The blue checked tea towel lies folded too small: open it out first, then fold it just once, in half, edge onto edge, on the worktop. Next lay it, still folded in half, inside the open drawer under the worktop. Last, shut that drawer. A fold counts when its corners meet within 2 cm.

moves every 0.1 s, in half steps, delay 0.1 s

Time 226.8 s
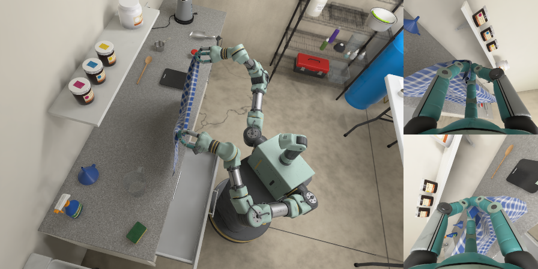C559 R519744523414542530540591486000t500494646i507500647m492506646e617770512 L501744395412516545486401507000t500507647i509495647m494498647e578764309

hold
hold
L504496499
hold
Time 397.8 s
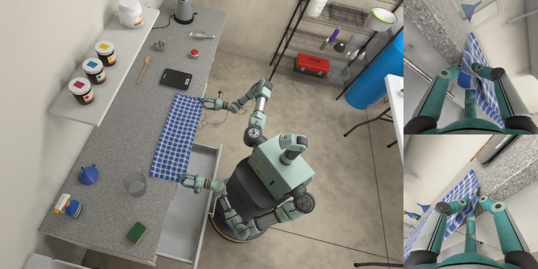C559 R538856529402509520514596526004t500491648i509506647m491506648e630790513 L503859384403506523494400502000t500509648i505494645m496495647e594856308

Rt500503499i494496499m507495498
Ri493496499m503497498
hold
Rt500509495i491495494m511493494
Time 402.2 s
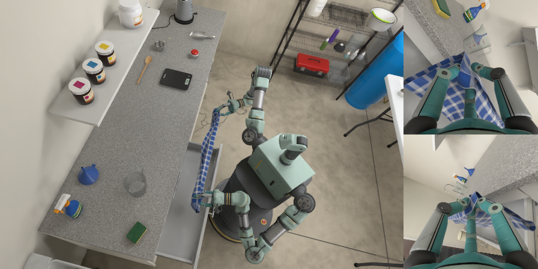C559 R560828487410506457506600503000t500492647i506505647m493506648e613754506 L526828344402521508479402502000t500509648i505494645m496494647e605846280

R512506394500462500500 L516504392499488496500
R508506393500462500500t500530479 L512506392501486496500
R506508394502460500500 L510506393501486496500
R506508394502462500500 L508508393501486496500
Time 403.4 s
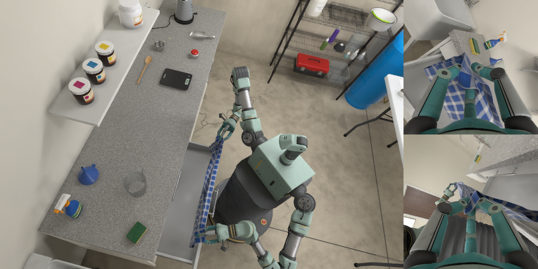C559 R563832440447509416505600508000t500492647i505506647m493506648e583760507 L530832297404526489474404497000t500509648i505494645m495494647e633835255

hold
hold
hold
hold
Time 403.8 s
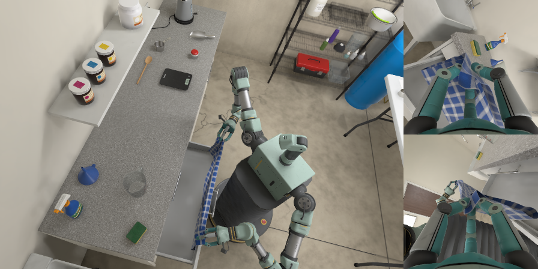C559 R563832438448509415505600508000t500492647i505506647m493506648e582760507 L530832296404527489474404497000t500509648i505494645m495494647e634835254

hold
R502498501
hold
hold
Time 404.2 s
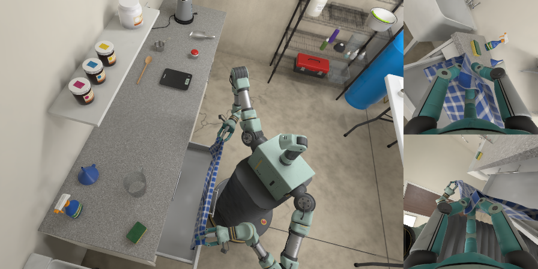C559 R563832438448509415505600508000t500492647i505506647m493506648e582760507 L530832296404527489474404497000t500509648i505494645m495494647e634835254

hold
hold
hold
hold
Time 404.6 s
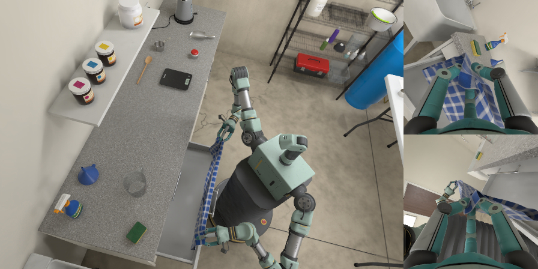C559 R563832439448509415505600508000t500492647i505506647m493506648e582760507 L530832296404527489474404497000t500509648i505494645m495494647e634835254

hold
hold
R504500499 L502498500
R504508499e498510500 L502506500e499514502
R504520501e498524500 L502520500e499528502
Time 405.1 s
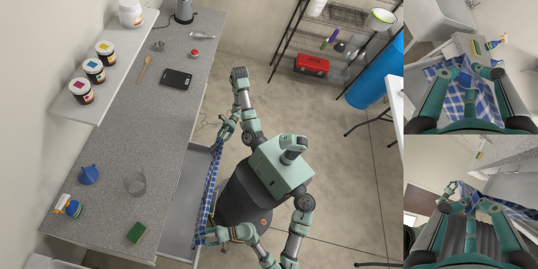C559 R563832439448509415505600508000t500492647i505506647m493506648e582760507 L530832296404527489474404497000t500509648i505494645m495494647e634835254

R502536501e498538499 L502536500e499544502
R502550501e498552500 L502550500e500552502
R502562500e495566503 L504562499e502560501
R504562499e497566503 L504564499e502562501
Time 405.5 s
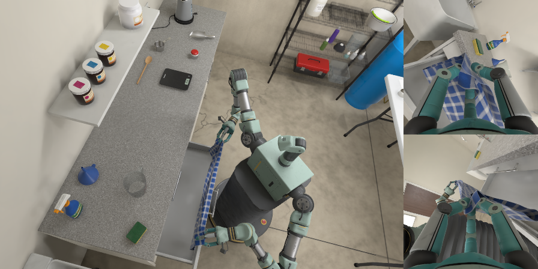C559 R563838439448509415505600508000t500492647i505506647m493506648e581766507 L530837296404527489474404497000t500509648i505494645m495494647e634840255

R504560499e497564503 L504562499e502562501
R504552499e500554500 L501552498e498556500
R504552499e500554500 L501552498e498554500
R502552500e500554500 L502550500e498554500
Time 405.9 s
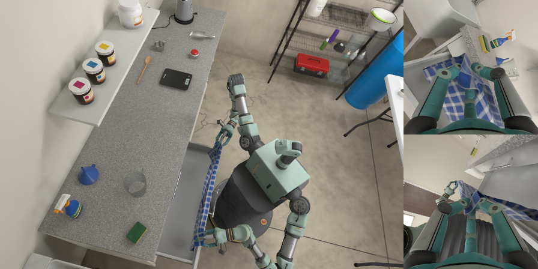C559 R563849439448509415505600508000t500492647i505506647m493506648e581777508 L530848296404527489474404497000t500509648i505494645m495494647e635851255

R502550501e502550500 L502548500e498552500
R502548501e501548498 L502546500e498552500
R504548501e500550498 L502548500e498552500
R504550499e500552498 L504552499e500554500
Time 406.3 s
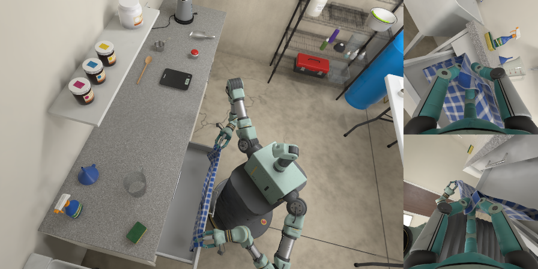C559 R563858439448509415505600508000t500492647i505506647m493506648e581786508 L530857296404527489474404497000t500509648i505494645m495494647e635860255

R504554499e498556500 L504554499e500556500
R502552500e500554500 L504554499e500556500
R502548500e501550498 L502548500e498552500
R502538501e507536494 L502538500e493546497
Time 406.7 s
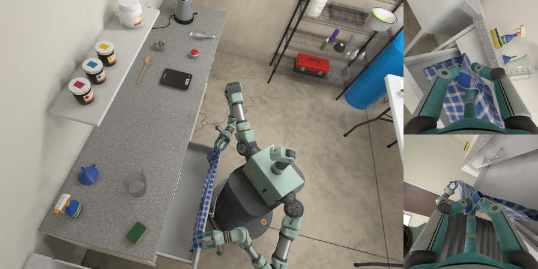C559 R563867439448509415505600508000t500492647i505506647m493506648e581795508 L530866296404527489474404497000t500509648i505494645m495494647e635869255

R504524501e507524494 L502522500
hold
hold
R502498500
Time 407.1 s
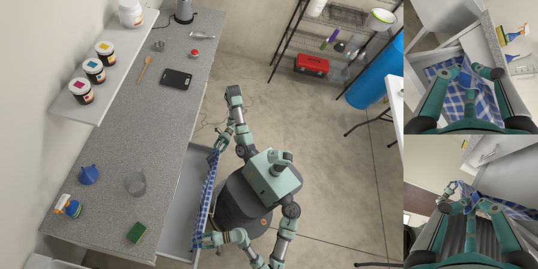C559 R563872439448509415505600508000t500492647i505506647m493506648e582800507 L530872296404526489474404497000t500509648i505494645m495494647e634875254

hold
hold
L501500498
hold
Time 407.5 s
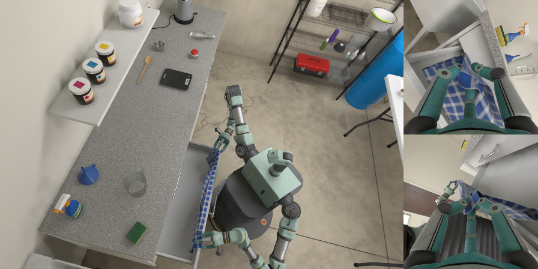C559 R563872439448509415505600508000t500492647i505506647m493506648e582800507 L530872296404527489474404497000t500509648i505494645m495494647e634875254

hold
R502518501501500498500 L502518500500498500500
R500536502505500497500 L502536500501498498500
R493552504509502494500 L494554501501500494500
R483554506511504495500 L484554504502500489500
